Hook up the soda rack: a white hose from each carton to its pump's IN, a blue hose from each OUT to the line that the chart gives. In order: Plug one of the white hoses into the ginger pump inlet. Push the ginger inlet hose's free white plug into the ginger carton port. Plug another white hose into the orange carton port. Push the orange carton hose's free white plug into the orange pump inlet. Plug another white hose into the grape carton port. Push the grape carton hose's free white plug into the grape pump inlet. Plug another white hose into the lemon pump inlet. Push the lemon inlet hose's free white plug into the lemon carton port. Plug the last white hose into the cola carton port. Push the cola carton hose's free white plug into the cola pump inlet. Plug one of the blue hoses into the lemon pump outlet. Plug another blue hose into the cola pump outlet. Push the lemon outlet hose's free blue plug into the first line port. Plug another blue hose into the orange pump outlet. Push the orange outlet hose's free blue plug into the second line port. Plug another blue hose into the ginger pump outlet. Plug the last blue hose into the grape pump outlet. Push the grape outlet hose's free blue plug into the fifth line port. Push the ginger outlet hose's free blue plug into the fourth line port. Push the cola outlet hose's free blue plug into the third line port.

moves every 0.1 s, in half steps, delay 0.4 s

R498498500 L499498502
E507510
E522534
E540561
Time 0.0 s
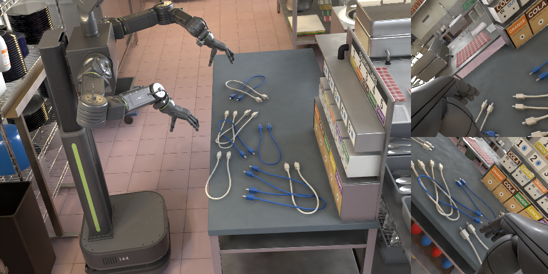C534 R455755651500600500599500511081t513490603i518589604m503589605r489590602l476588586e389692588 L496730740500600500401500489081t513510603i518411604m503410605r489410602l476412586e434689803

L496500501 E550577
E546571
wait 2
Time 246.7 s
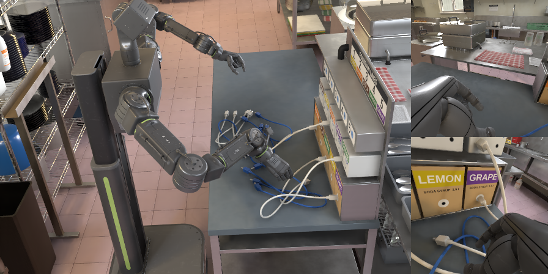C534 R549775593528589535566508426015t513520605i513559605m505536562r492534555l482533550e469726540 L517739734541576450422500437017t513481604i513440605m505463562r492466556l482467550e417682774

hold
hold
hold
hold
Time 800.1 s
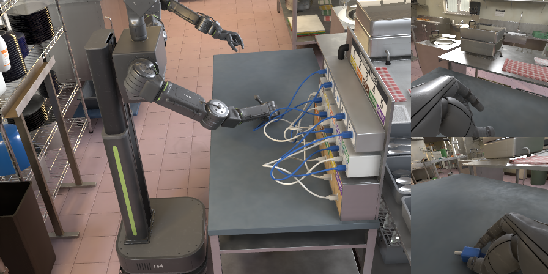C534 R542792727457568559583503556003t513529604i513552605m505537556r492534551l482533546e485739645 L519735788544571444422499438015t513480604i513441605m505464563r492466555l482467550e418675825

R475440479499510504500m500501498r500501499l500501499
R466430468497518508500
R456432457496526513500
R454438451496530517500
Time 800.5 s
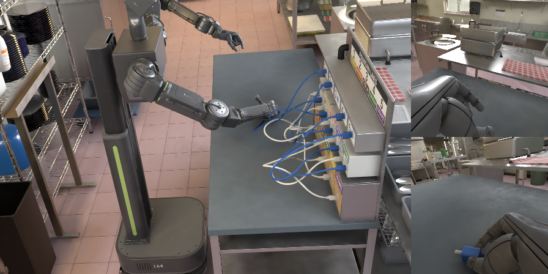C534 R542790727457568559583503556003t513529604i513552605m505537554r492534549l482533544e485739645 L519735788544571444422499438015t513480604i513441605m505464563r492466555l482467550e418675825

R451444448497534521500r500501499l500501499e509408410
R451448448495536523500
R451450446495536523500
R449452444493536523500
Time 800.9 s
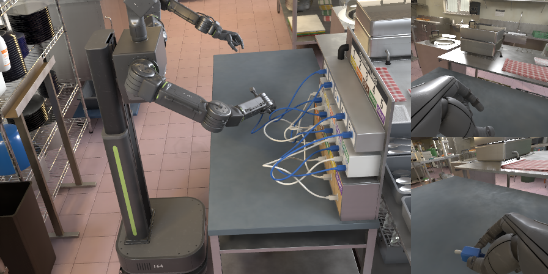C534 R538780722461568562588508547003t513529604i513552605m505538552r492534548l482534543e488732630 L518735788544571444422499438015t513480604i513441605m505464563r492466555l482467550e417675825

R449450444493538521500
R451448444493538521500
R455448443494538519500
R461450442495538521500
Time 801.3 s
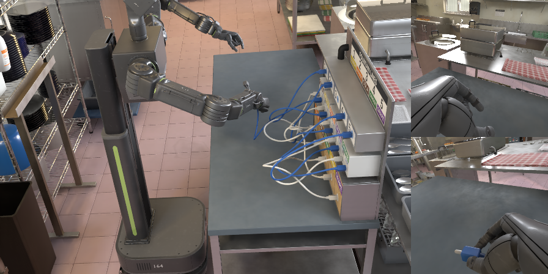C534 R531772714466566567594519529003t514529604i513552605m505538552r492535547l482535542e489718617 L519735788543571444422499438015t513480604i513441605m505464563r492466555l482467550e418675825

R466454438497538521500t502525489r500501499
R472456435499538522500
R479458432503536524500
R486458433507534525500
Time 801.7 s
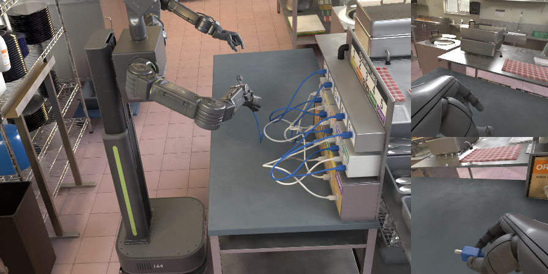C534 R523764705473565571595531508003t514529604i513552605m505538552r492535547l482535542e484714606 L518735788544571444422499438015t513480604i513441605m505464563r492466555l482467550e418675825

R489458431509534527500
R493456430511534527500
R495456428511534527500
R495456430511534525500
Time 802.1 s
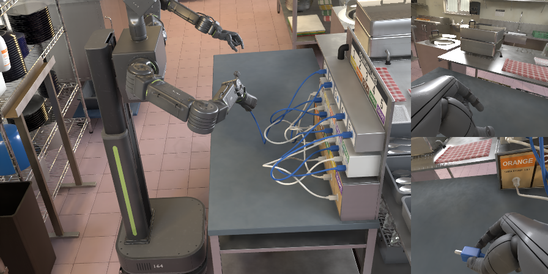C534 R519757696481562576590542489003t513529604i513552605m505538552r492536547l482535542e478712597 L518735788544571444422499438015t513480604i513441605m505464563r492466555l482467550e418675825

R495456430511534525500
R496456432511534525500
R496458432513534527500e453472464
R494458432513532525500
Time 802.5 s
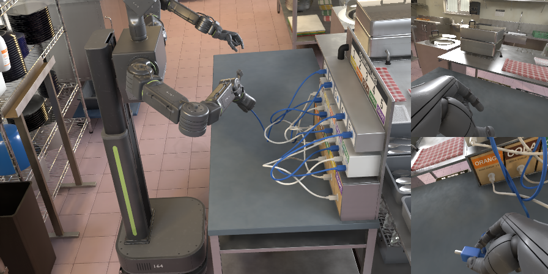C534 R519750685487555583580555476003t513529604i513552605m505538552r492536547l482535542e471708589 L518735788544571444422499438015t513480604i513441605m505464563r492466555l482467550e418675825

R494458432513532525500
R494456434511532525500t503527488i506473487
R498458436513534525500
R504460437513534525500
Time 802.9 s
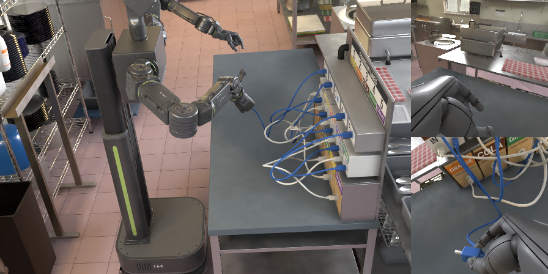C534 R518744674496548588565567466003t513529604i513552605m505538552r492536547l482535542e463705582 L518735788544571444422499438015t513480604i513441605m505464563r492466555l482467550e418675825

R514464436517534522500
R522466435519532520500
R532470434522532515500
R540472435524534513500
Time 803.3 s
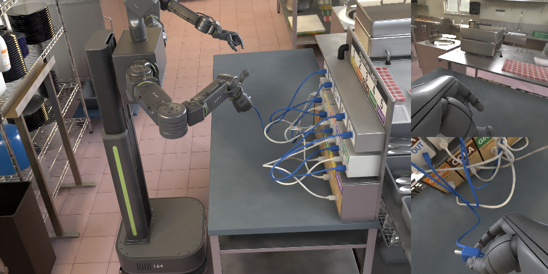C534 R519736663508541591546579460003t513529604i513552605m505538552r492536547l482535542e453701577 L518735788544571444422499438015t513480604i513441605m505464563r492466555l482467550e417675825

R546476434524534513500
R548480432526534513500
R550482431526534511500e487494496
R548482432526534511500
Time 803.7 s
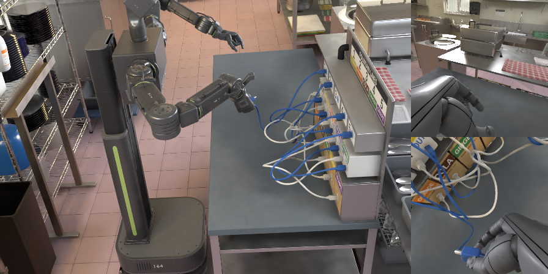C534 R523731654519534592533586462003t513529604i513552605m505538552r492536547l482535542e449700575 L518735788544571444422499438015t513480604i513441605m505464563r492466555l482467550e417675825

R546480434526534511500
R547476438526534511500
R549476439524534511500
R555476441524536511500
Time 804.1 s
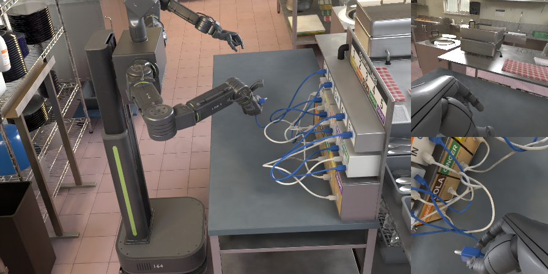C534 R531728643534523591520593469003t513529604i513552605m505538552r492536547l482535542e446700574 L518735787544571444422499438015t513480604i513441605m505464563r492466555l482467550e418675825

R567478443522536511500
R580478446521538509500
R593480452519538508500
R606484459515538508500
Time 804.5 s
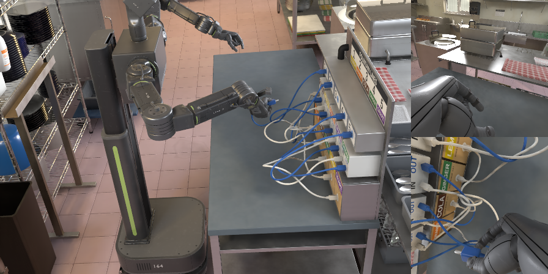C534 R540724633550513586509598480003t513529604i513552605m505538552r492536547l482535542e445699573 L518735787544571444422499438015t513480604i513441605m505464563r492466555l482467550e418675825

R615486468513536506500
R622488475509532505500e591494553
R617490483506526503500
R607492487504518501500
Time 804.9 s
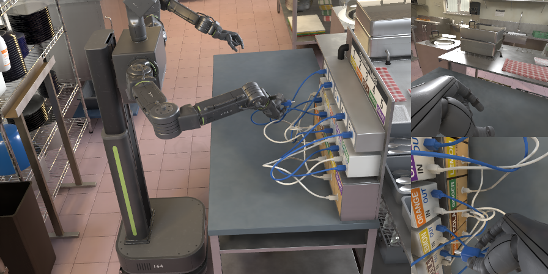C534 R553721624565507576500600491003t513529604i513552605m505538552r492536547l482535542e450699575 L518735787544571445422499438015t513480604i513441605m505464563r492466555l482467550e418675825

R588496491502512502500
R568498496
R542498499
hold
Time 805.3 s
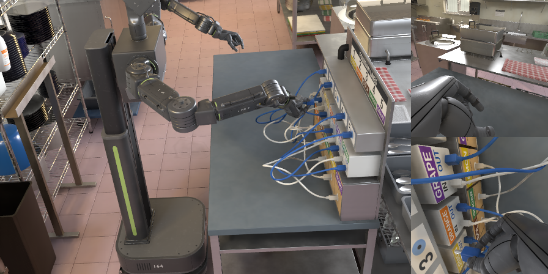C534 R573719620576506565496600496003t513529604i513552605m505538552r492536547l482535542e464699583 L519735787544571445422499438015t513480604i513441605m505464563r492466555l482467550e418675825

hold
hold
hold
hold
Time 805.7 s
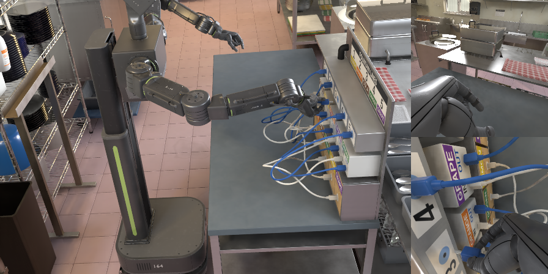C534 R584719619578506562495600498003t513529604i513552605m505538552r492536547l482535542e475699591 L519735788544571445422499438015t513480604i513441605m505464563r492466555l482467550e418675826

hold
hold
R500496500500498498500
R504494500500496498500
R506494501500494498500
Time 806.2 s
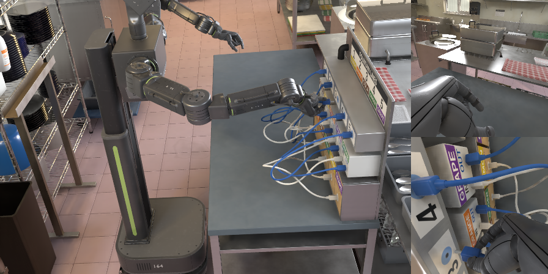C534 R584719619579506562495600497003t513529604i513552605m505538552r492536547l482535542e476699592 L519735788544571444422499438015t513480604i513441605m505464563r492466555l482467550e418675826

R506494503500492500500
R506494503500492500500
R506494503500494498500
R504494501500496498500
hold
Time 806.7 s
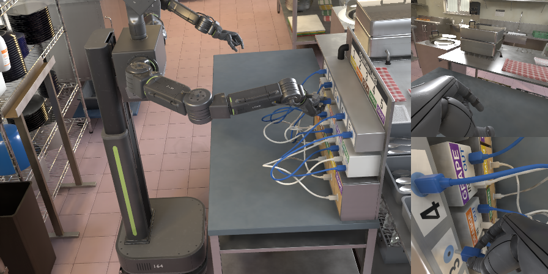C534 R585718619577505563496600497003t513529604i513552605m505538552r492536547l482535542e477699593 L518735787544571445422499438015t513480604i513441605m505464563r492466555l482467550e418675826

hold
hold
hold
hold
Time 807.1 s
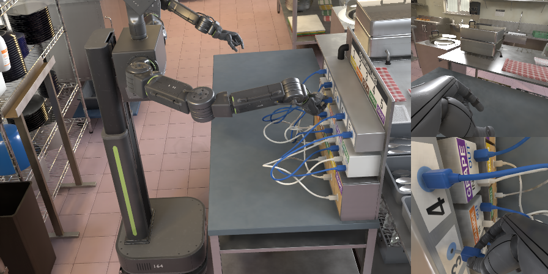C534 R586717620575505566496600497003t513529604i513552605m505538552r492536547l482535542e479699596 L519735788544571444422499438015t513480604i513441605m505464563r492466555l482467550e418675826

R498500498
R500500498
R502500500
R504498500
R504498500
R504498500
R504498500
R504496500
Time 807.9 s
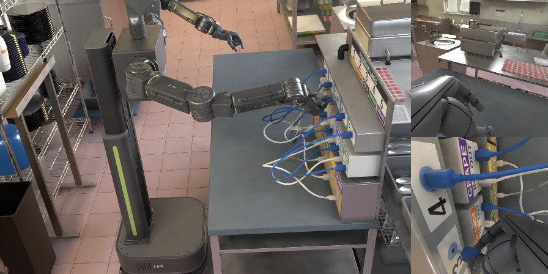C534 R587717620575505566496600497003t513529604i513552605m505538552r492536547l482535542e479699596 L518735787544571444422499438015t513480604i513441605m505464563r492466555l482467550e418675826

R504496500
R504498500
hold
R502500500
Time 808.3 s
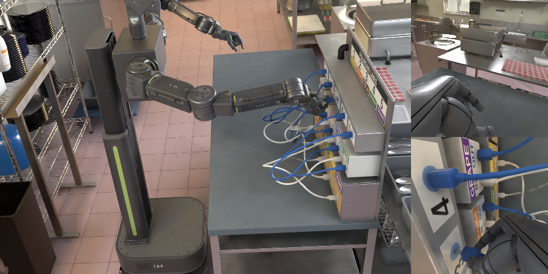C534 R588717619575505566496600497003t513529604i513552605m505538552r492536547l482535542e481698598 L518735787544571444422499438015t513480604i513441605m505464563r492466555l482467550e418675826

hold
R498498500
hold
hold
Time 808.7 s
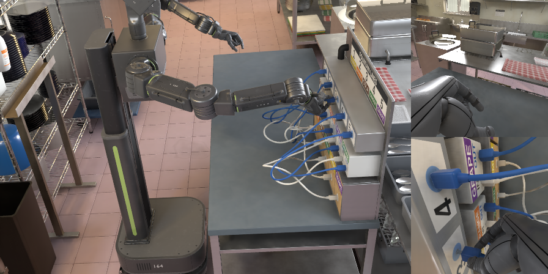C534 R589717619575505566496600497003t513529604i513552605m505538552r492536547l482535542e481698599 L518735787544571444422499438015t513480604i513441605m505464563r492466555l482467550e418675826

hold
hold
hold
hold
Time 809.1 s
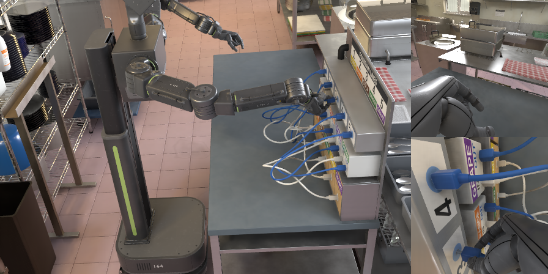C534 R589717619575505566496600497003t513529604i513552605m505538552r492536547l482535542e482698599 L518735787544571444422499438015t513480604i513441605m505464563r492466555l482467550e418675826

R502498500
R504498500
R506498499
R506498501
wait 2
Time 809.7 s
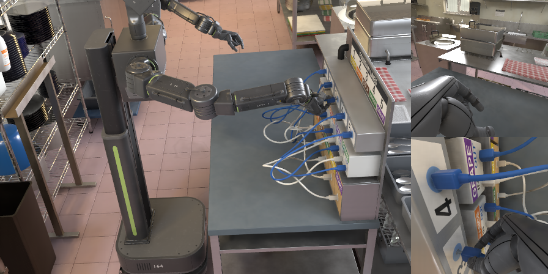C534 R589717619575505566496600497003t513529604i513552605m505538552r492536547l482535542e482698599 L518735787544571444422499438015t513480604i513441605m505464563r492466555l482467550e418675826

hold
hold
R502496500
R504494500
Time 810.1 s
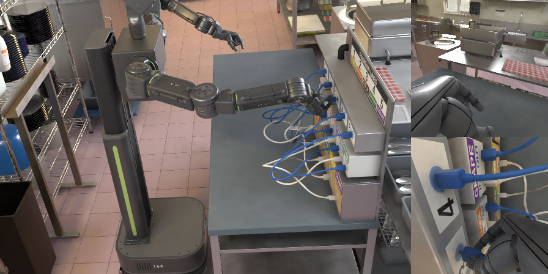C534 R590717619575505566496600497003t512529604i513552605m505538552r492536547l482535542e483698601 L518735787544571444422499438015t513480604i513441605m505464563r492466555l482467550e418675826

R506494501
R508494501
hold
R506496501
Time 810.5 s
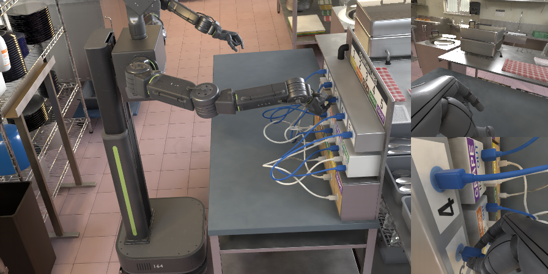C534 R590717619575505566496600497003t512529604i513552605m505538552r492536547l482535542e483698601 L518735787544571444422499438015t513480604i513441605m505464563r492466555l482467550e418675826

hold
Rt506526488
hold
hold
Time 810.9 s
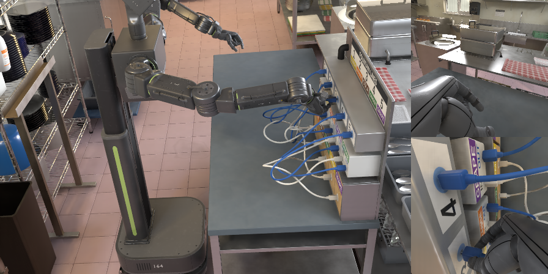C534 R590717619575505566496600497003t512530604i513553605m505538552r492536547l482535542e484697602 L518735787544571444422499438015t513480604i513441605m505464563r492466555l482467550e418675826

R506498503
R510498503
R513498504
R513496504
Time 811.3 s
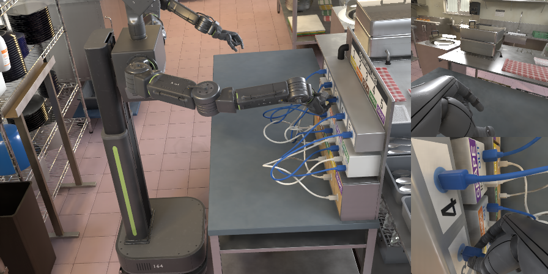C534 R590717619575505566496600497003t513530604i513553605m505538552r492536547l482535542e484697603 L518735787544571445422499438015t513480604i513441605m505464563r492466555l482467550e418675826

R513496504
hold
hold
hold
